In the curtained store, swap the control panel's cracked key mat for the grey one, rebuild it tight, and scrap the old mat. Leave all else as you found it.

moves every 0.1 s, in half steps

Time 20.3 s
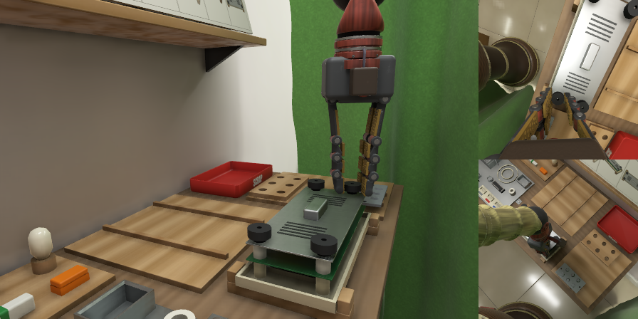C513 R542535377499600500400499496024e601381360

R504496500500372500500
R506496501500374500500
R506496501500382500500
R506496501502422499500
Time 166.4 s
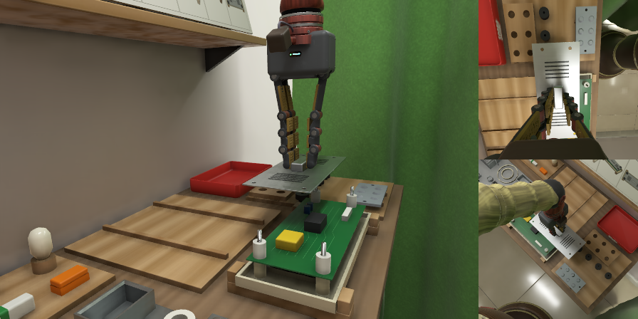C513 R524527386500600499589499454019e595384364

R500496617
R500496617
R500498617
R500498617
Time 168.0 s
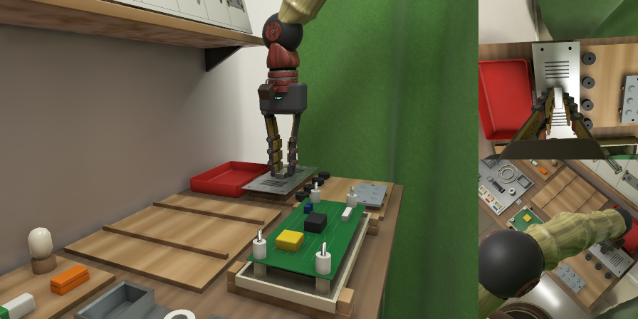C513 R523544434500600500588500453019e587403391

R502500499
R502502499
R502502499
R502502499
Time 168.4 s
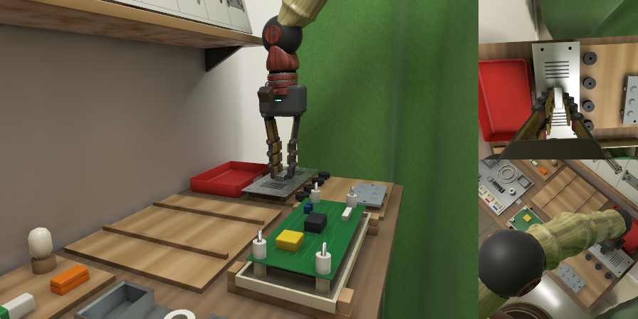C513 R523545434500600500588500453019e586404392

R502502499
R503502498
R503502498
R503496498
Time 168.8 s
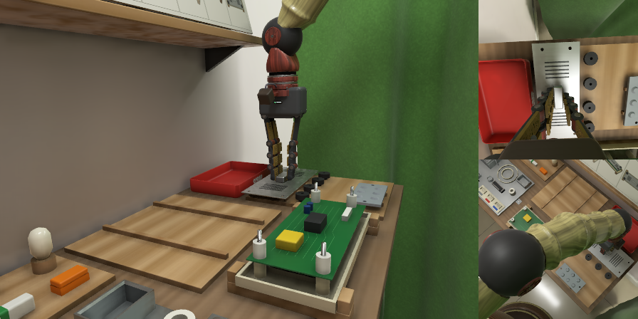C513 R523546434500600500588500453019e586404392

hold
R502494499
hold
hold
hold
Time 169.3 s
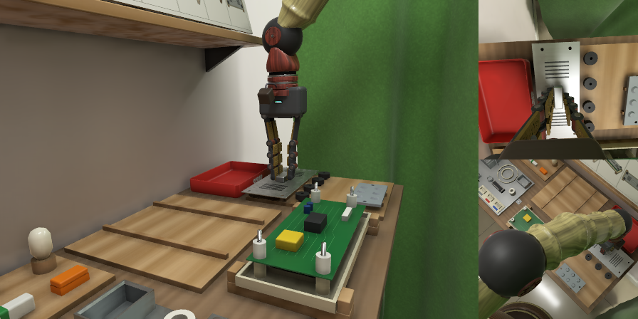C513 R523546434500600500588500453019e586404392

R502496499500500500515
hold
hold
hold
hold
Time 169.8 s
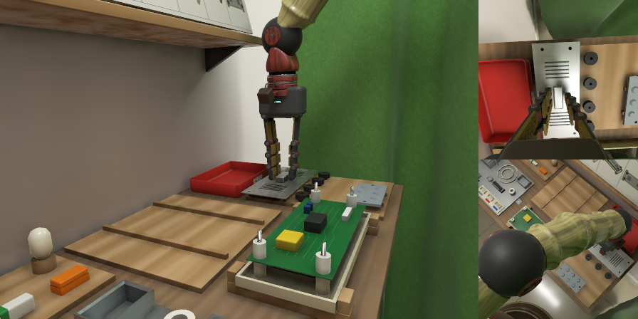C513 R523546434500600500588500453031e586404392

hold
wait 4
R502496496
R504496495
hold
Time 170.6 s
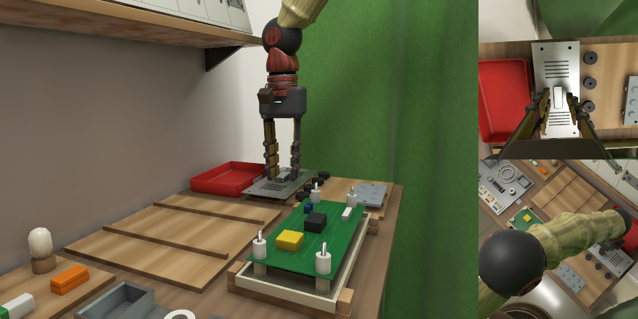C513 R523546434500600500588500453034e586404392

hold
hold
R502482499
R502466499
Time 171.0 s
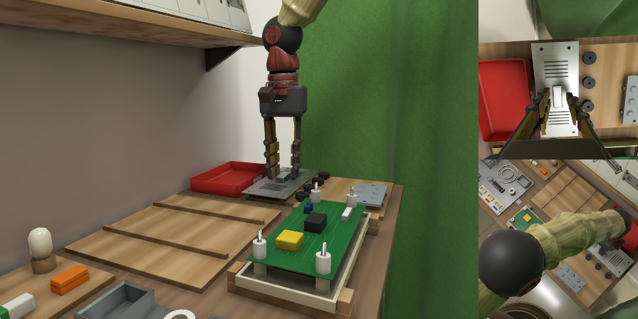C513 R523544434500600500588500453034e586404391

R501440494
R506424484
R507420462
R510430439
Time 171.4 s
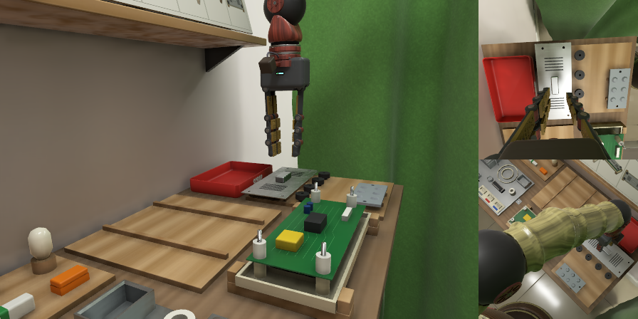C513 R523530429500600500588500453034e591395387

R514456415
R516476399
R517492391499498498500
R516494389
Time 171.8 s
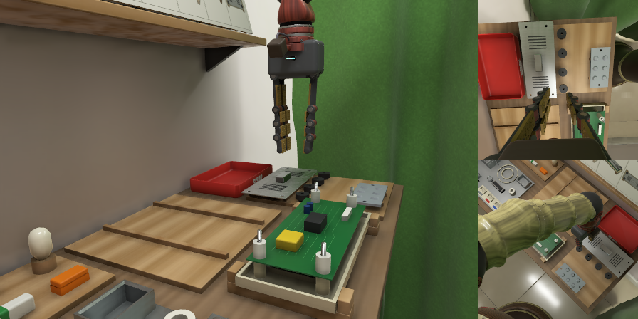C513 R526526408500600500589500454034e595387375

R517498391
R517500394
R516506406
R514514422
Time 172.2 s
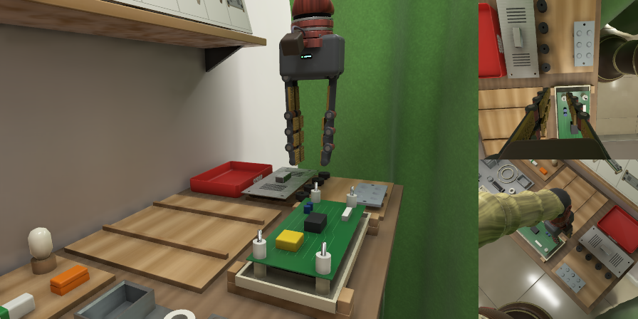C513 R529528388500600500589500454034e598383365

R509518451
R505516475
R502510492
R503502498
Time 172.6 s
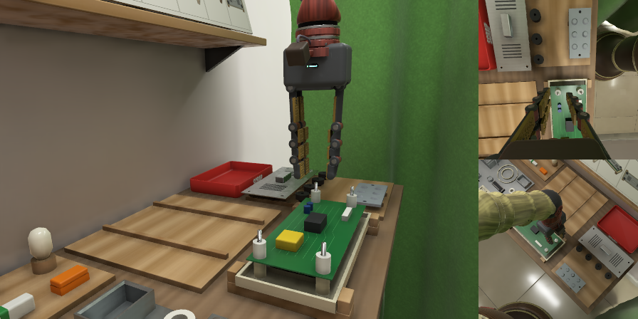C513 R529531383500600500589500454034e597383363

hold
hold
R503506498500500500493
R503518498
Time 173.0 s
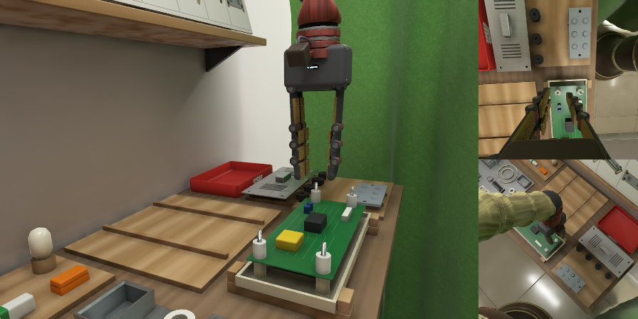C513 R530532383500600500589500454034e596384363

R503530498
R502534499
R502530499
R502520499
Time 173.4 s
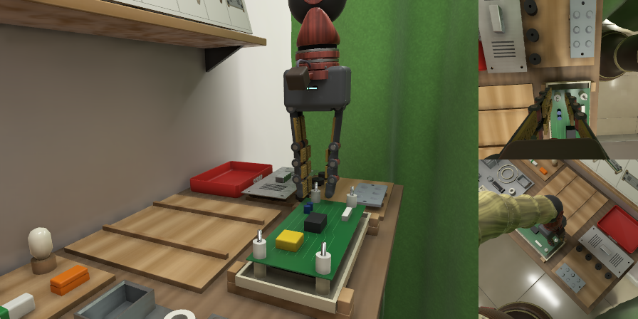C513 R530539383501600499589499454027e593388364

R502508499
hold
hold
hold
R502496499501500502483
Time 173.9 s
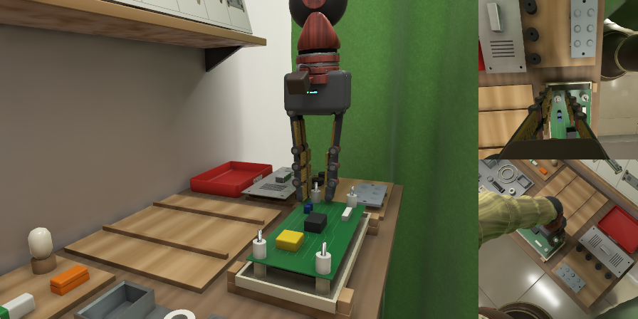C513 R530540383500600500589500454027e592388364

hold
hold
hold
hold
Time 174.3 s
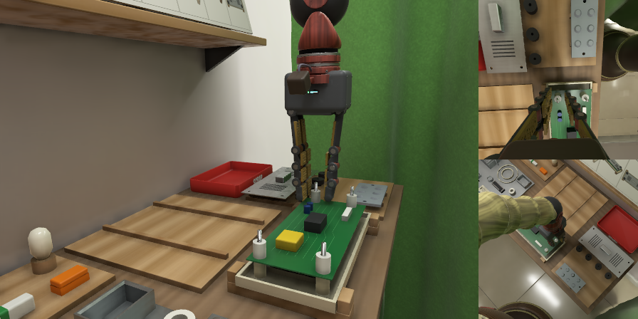C513 R530540383500600500589500454026e592388364

hold
hold
hold
R503494498
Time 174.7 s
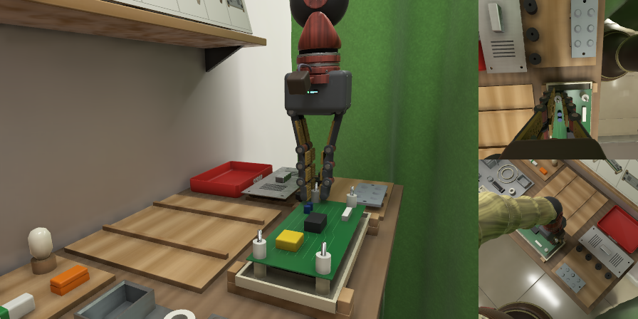C513 R530540383500600500589500454013e592388364

R503484498
R502470499
R502456499
R504448502
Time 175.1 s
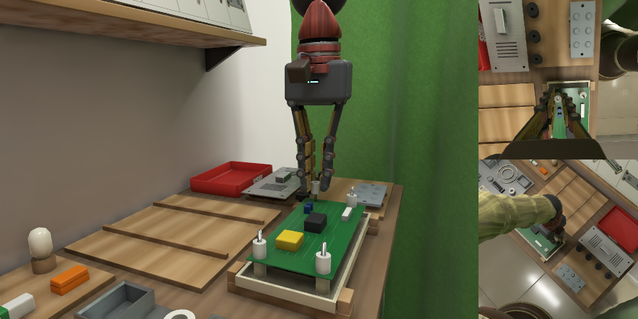C513 R530535383500600500589500454013e595386363

R511450517
R522456538
R537472564
R547484587
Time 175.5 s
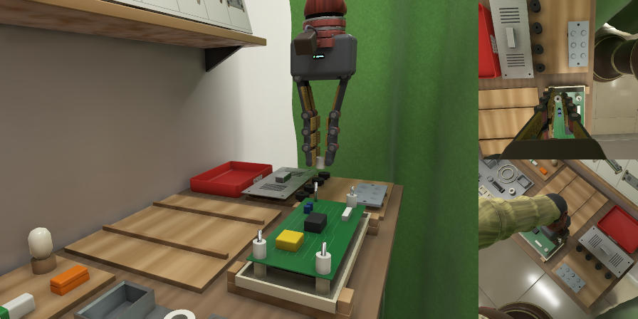C513 R534527390499600500589501454013e601381365

R553494597
R553496599
R553502597
R552510595
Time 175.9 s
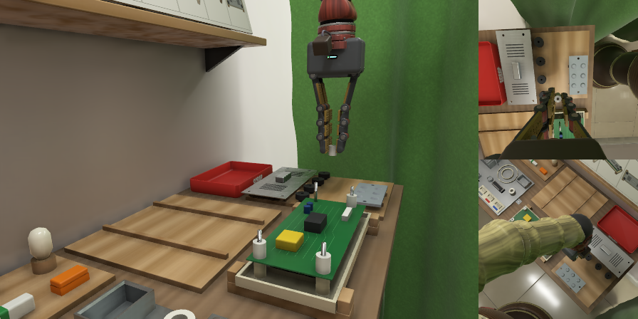C513 R544527411499600499589500454013e606381375

R546534582
R535558565
R523574540
R512572518
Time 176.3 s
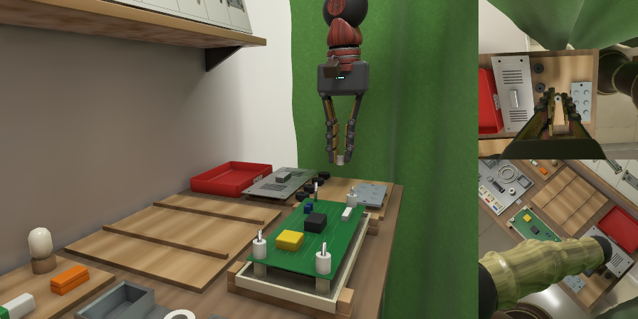C513 R551535424500600499589500454013e604387385

R507556503
R503534498
R502514496
hold
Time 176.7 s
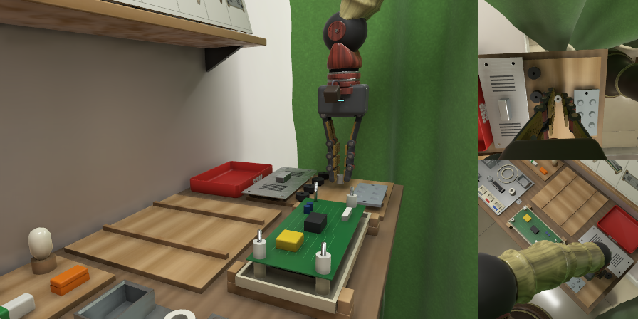C513 R552546426500600500589500454013e601392388

R502498499
hold
hold
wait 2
R502500499
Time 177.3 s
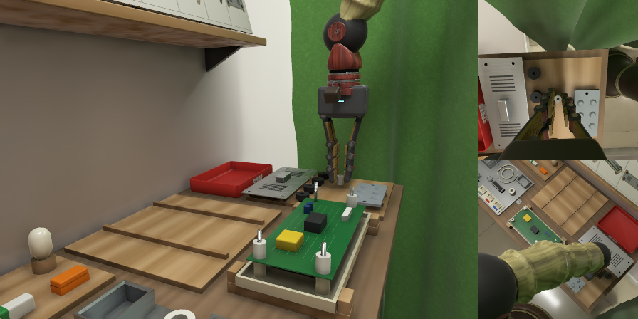C513 R552546426500600500589500454013e601392388

R502504499
R503506498
R502506499
R502504499
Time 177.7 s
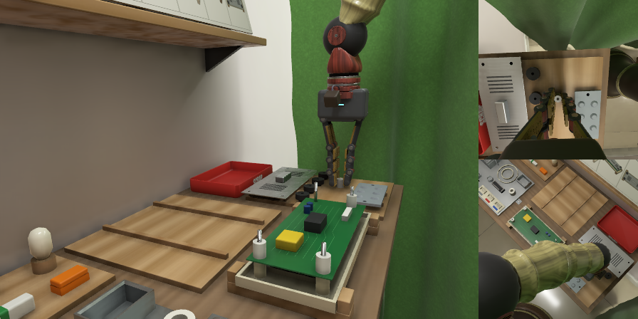C513 R552548426500600500589500454013e600393388

R502504499
R502502499
R502496499
hold
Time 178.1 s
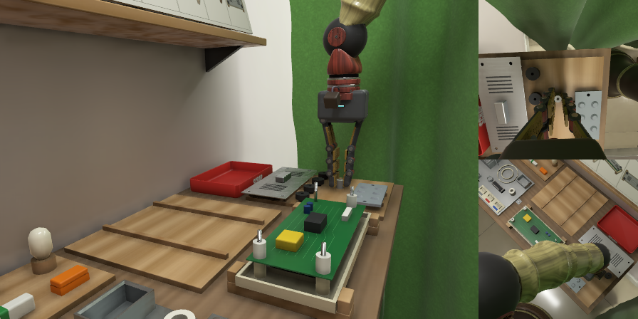C513 R552548426500600500589500454013e600394389

hold
hold
R503496498
hold
R503496498500500500514
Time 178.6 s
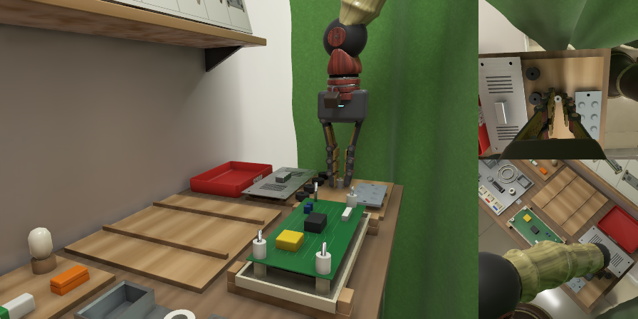C513 R552548426500600500589500454013e600394388

hold
hold
hold
hold
hold
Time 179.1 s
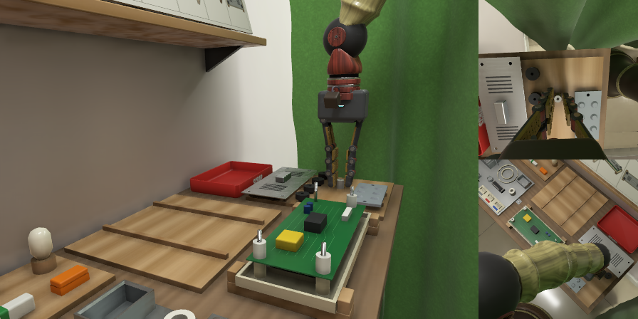C513 R552548426500600500589500454021e600394388

hold
hold
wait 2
R502484499
R502468499
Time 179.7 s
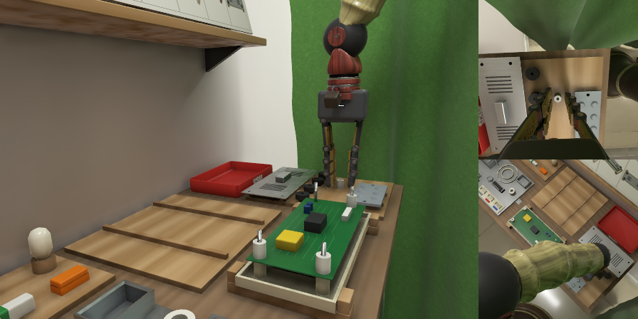C513 R552548426500600500589500454027e600393388

R500440496
R501422487
R495412470
R492420448
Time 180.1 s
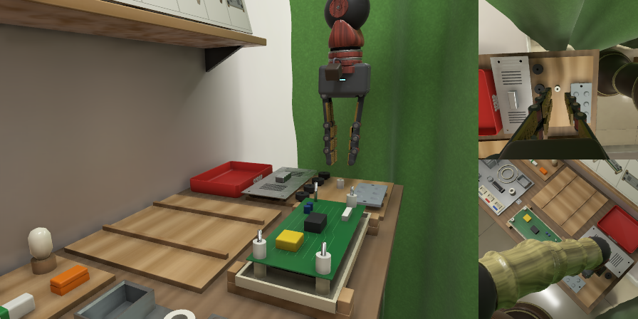C513 R551534423499600500589501454027e606385382

R485444422
R482468402
R483488392
R481496390
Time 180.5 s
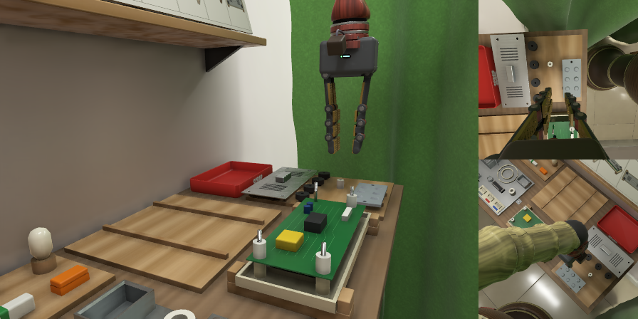C513 R548526405500600501589501454027e608379371

R481500390
R481502393
R484506405
R487514420
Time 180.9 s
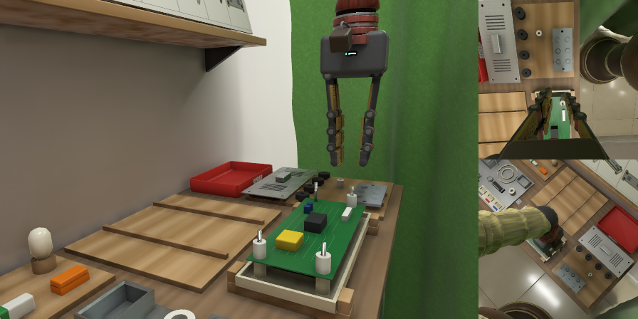C513 R543527384500600501589500454027e607377361

R492518448
R497520473
hold
R502502499
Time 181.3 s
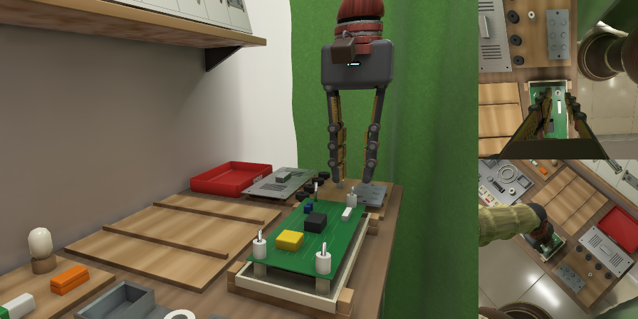C513 R542531376500600500589500454027e604379359

hold
hold
R503508498
R503518498
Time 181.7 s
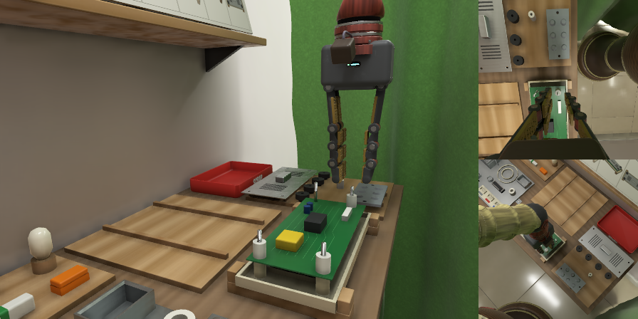C513 R542531377500600500589500454027e604379359

R503530498
R500534500
R503532498
R502522499
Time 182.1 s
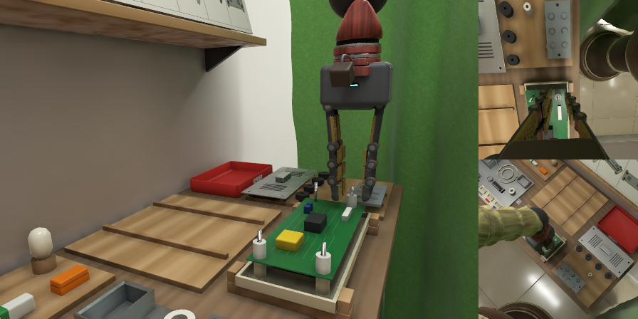C513 R542539376500600500589500454027e599383360

R504508500
R504500500
hold
hold
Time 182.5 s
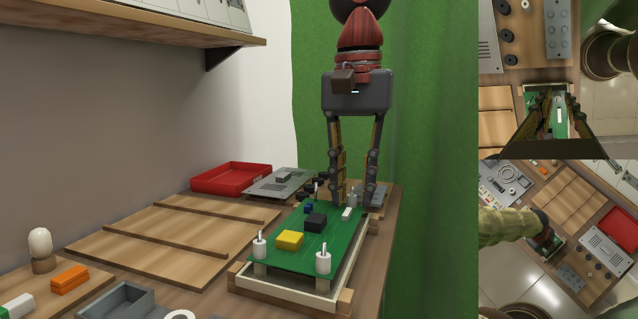C513 R542540376500600500589500454027e599384361

R502498499500498500483
hold
R502496499
hold
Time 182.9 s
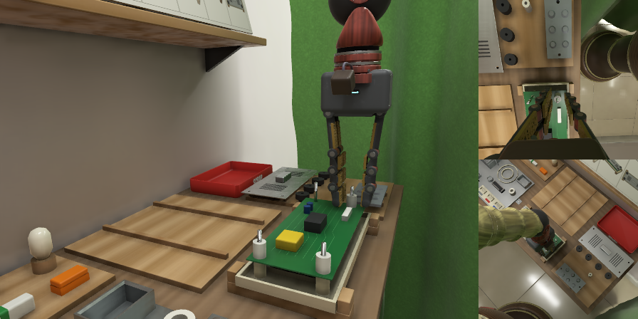C513 R542540376500600500589500455024e599384361

hold
hold
hold
hold
R502494499
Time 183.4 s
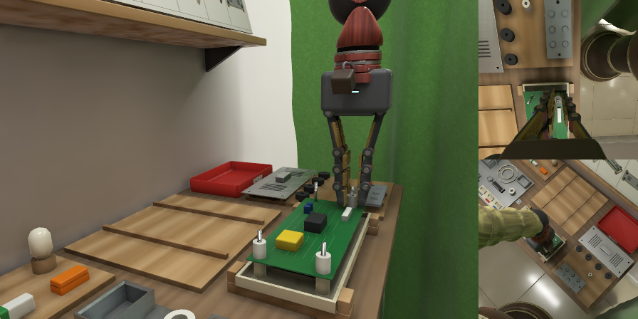C513 R542540376500600500589500455013e599384361

R502482499
R502468499
R502454499
R502446503
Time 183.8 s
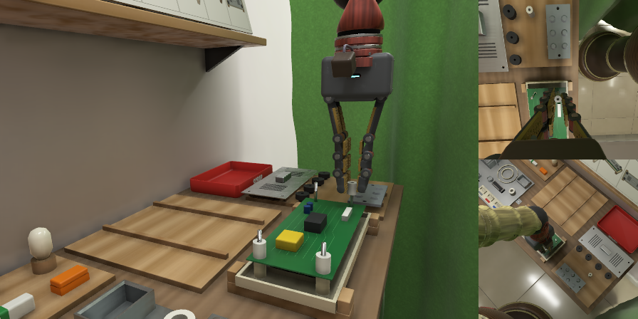C513 R542533376500600500589500455013e602381360

R505448526
R509460554
R513476587
R515488607500502500500
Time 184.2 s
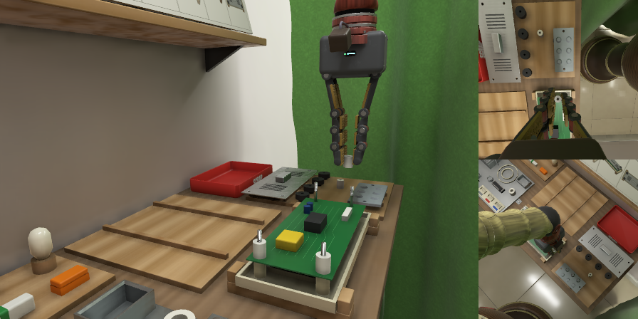C513 R544527389500600500589500455013e607378363

R518496617
R517504615
R517528603
R514552584
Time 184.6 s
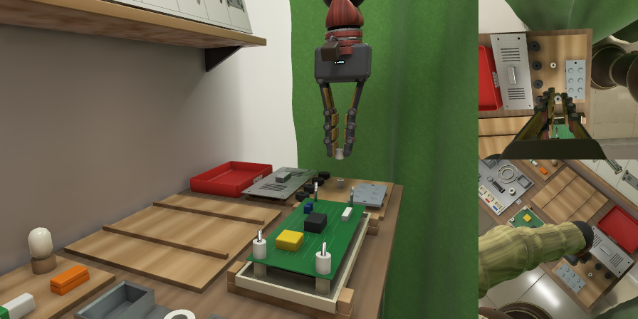C513 R547530412500600499589500454013e606381375

R510574553
R506578527
R505562508
R504540500
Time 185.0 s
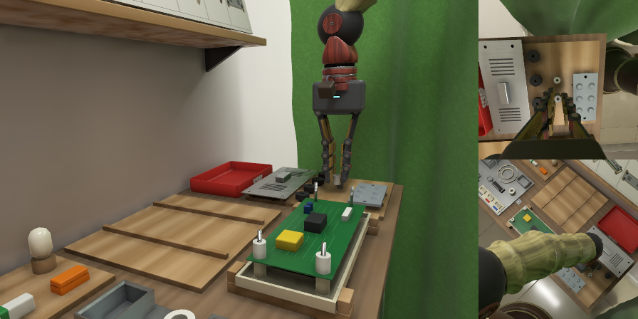C513 R548545418500600499589500454013e600390383

R501516497
hold
hold
hold
hold
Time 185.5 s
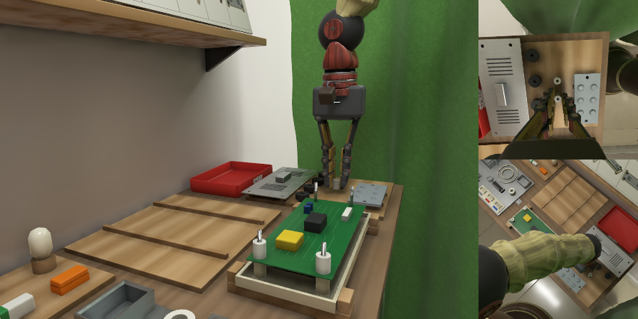C513 R548546418500600500589500454013e598392384

R502500499
R502502499
R503506498
R503506498
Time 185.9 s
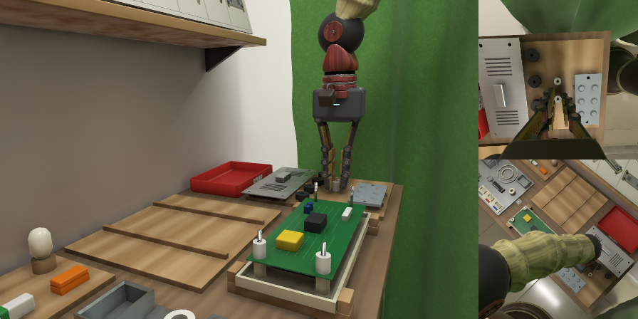C513 R548547418500600500589500454013e598392384

R503506498
R502504499
R503504498
R503504498
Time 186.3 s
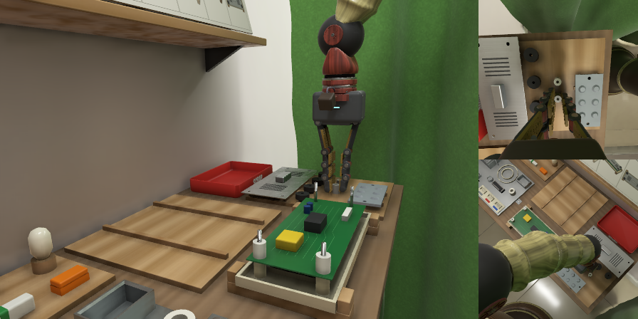C513 R547549418500600500589500454013e597393384

R502496499
hold
R502496499
hold
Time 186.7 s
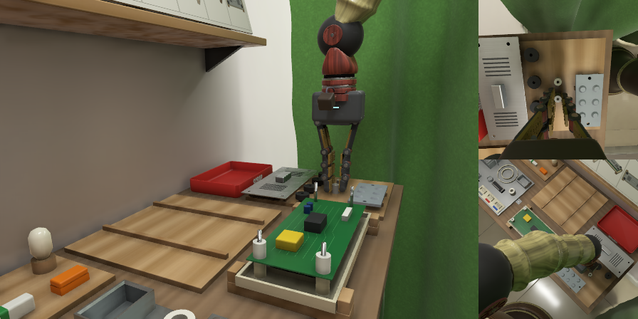C513 R547549418500600500589500454013e597393384

hold
hold
R503496498500500500514
hold
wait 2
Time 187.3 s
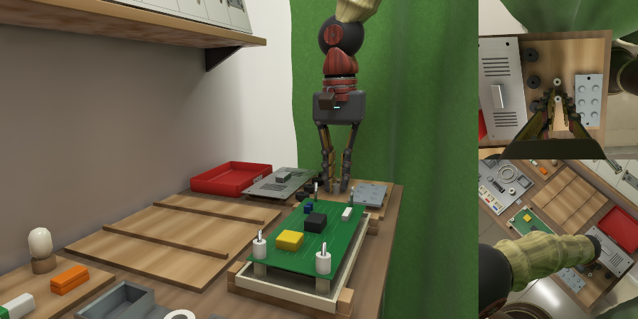C513 R548548418500600500589500454013e597393384

hold
hold
hold
hold
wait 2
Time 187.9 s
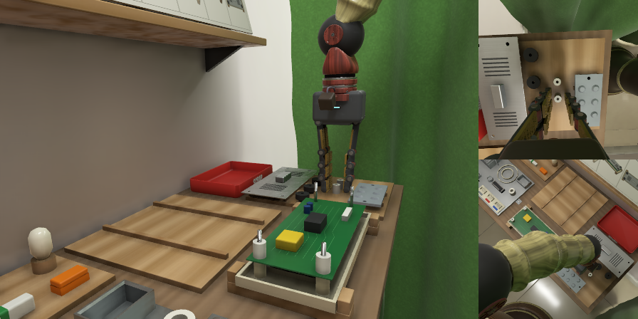C513 R548548418500600500589500454027e597393384

R502484499
R502466499
R500436496
R499414487
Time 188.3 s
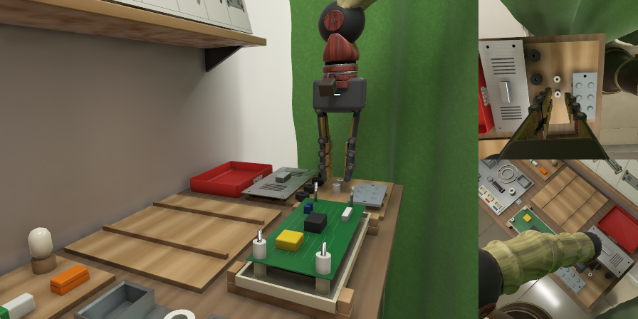C513 R547540417500600500589500454027e600389382

R490408463
R484422439
R475448414
R467474398
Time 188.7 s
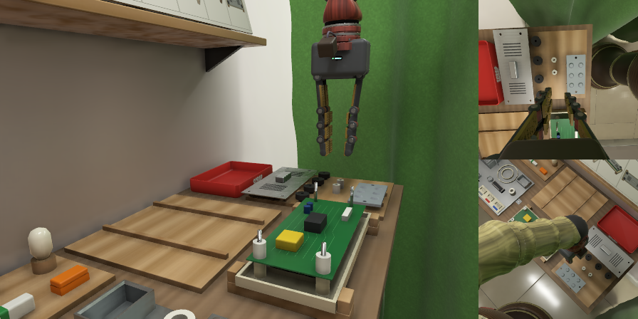C513 R543527404499600501589501454027e606380372

R466492389
R468498388
R470498388
R469496386
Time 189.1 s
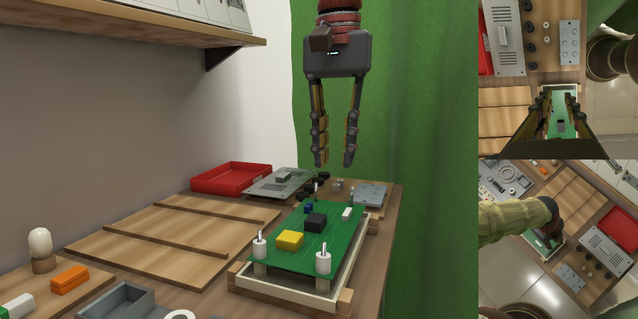C513 R536527381500600501589500454027e603379362

R468496388
R467498386
R468498388
R468498388
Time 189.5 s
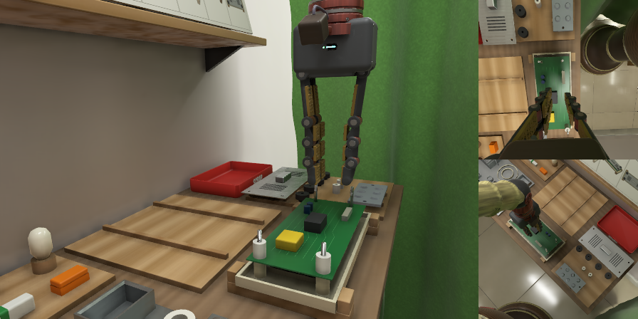C513 R529526358500600501589500454027e600379351

R468498388
R469502389
R469506401
R476514418500500500500
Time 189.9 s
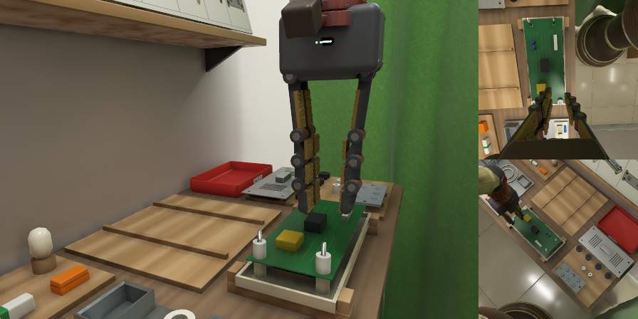C513 R523528336500600501589500454027e596382341

R484518446
R493520471
hold
hold
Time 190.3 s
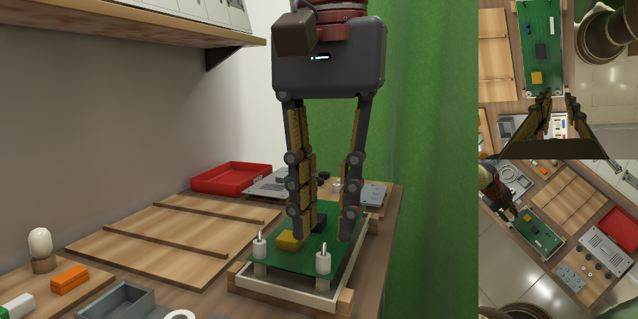C513 R521531331500600501589500454027e592385337

R502498503
hold
hold
hold
R499498503
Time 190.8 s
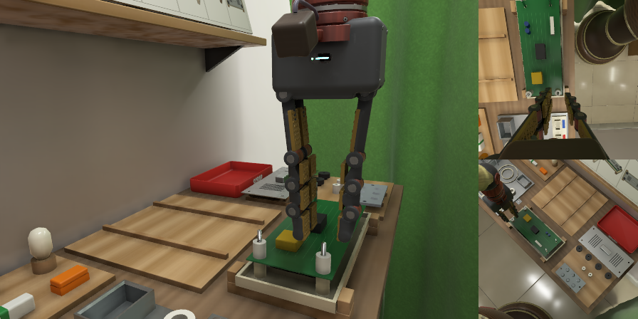C513 R521531331500600501589500454027e592385338

hold
hold
hold
R504506502
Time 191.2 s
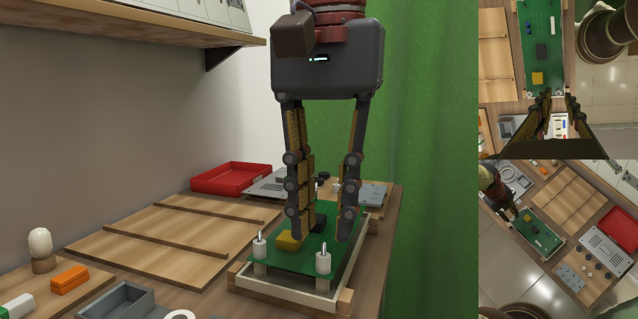C513 R521531331500600501589500454027e592385338

R506516501
R504530500
R500534500498498501500
R501530502
